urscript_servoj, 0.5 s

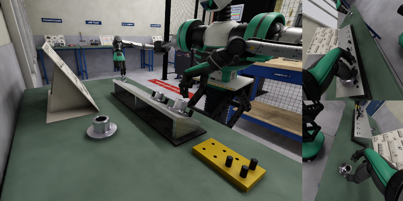R joints 2 71 17 88 107 -92 -75, 405 -466 65, -1 0 -100, 32 95 0, 51, tips 15 14 124, 23 80 125, 7 80 125, -10 40 66, -21 39 60. L joints 57 76 -51 134 88 -54 -32, 409 152 94, 28 2 -96, -20 98 -4, 20, tips 15 -29 124, 24 -64 125, 6 -65 125, -10 -40 66, -22 -40 59. Torso joints 232. Base. Camera 849 532 307, -52 -76 -38, -83 56 1
servoj([0.0417, 1.2441, 0.3025, 1.5375, 1.8680, -1.6061, -1.3032]) # right
rq_move(119) # right
set_thumb([0.015, 0.014, 0.124]) # right
set_index([0.023, 0.080, 0.125]) # right
set_middle([0.007, 0.080, 0.125]) # right
set_ring([-0.010, 0.040, 0.066]) # right
set_little([-0.021, 0.039, 0.060]) # right
servoj([0.9934, 1.3319, -0.8815, 2.3304, 1.5288, -0.9422, -0.5513]) # left
rq_move(201) # left
set_thumb([0.015, -0.029, 0.124]) # left
set_index([0.024, -0.064, 0.125]) # left
set_middle([0.006, -0.065, 0.125]) # left
set_ring([-0.010, -0.040, 0.066]) # left
set_little([-0.022, -0.040, 0.059]) # left
set_torso([0.232])
set_base([0.000, 0.000, 0.0000])

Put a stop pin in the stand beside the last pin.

servoj([0.0432, 1.2454, 0.3002, 1.5379, 1.8676, -1.6053, -1.3025]) # right
rq_move(120) # right
servoj([0.9221, 1.5768, -0.8335, 2.1036, 1.9574, -0.9490, -0.9042]) # left
rq_move(202) # left
set_ring([-0.010, -0.040, 0.065]) # left
set_little([-0.021, -0.039, 0.060]) # left
set_base([0.000, 0.000, -0.0002])
